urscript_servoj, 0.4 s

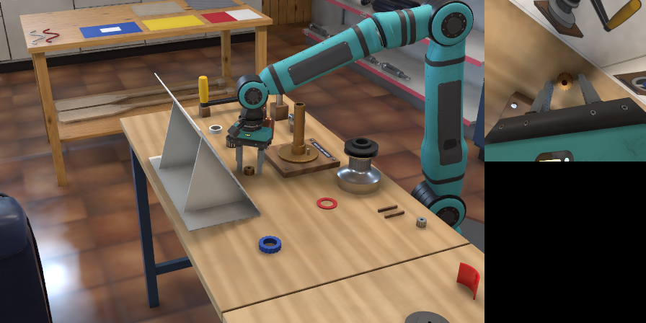R joints 1 2 111 6 64 116, 659 10 837, 5 9 -99, 87 -48 0, 50. Camera 884 1492 1648, -12 -88 -47, -99 15 -2
servoj([0.0181, 0.0272, 1.9426, 0.1019, 1.1230, 2.0161])
rq_move(140)

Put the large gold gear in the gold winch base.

servoj([0.0187, 0.0269, 1.9425, 0.1015, 1.1246, 2.0157])
rq_move(223)
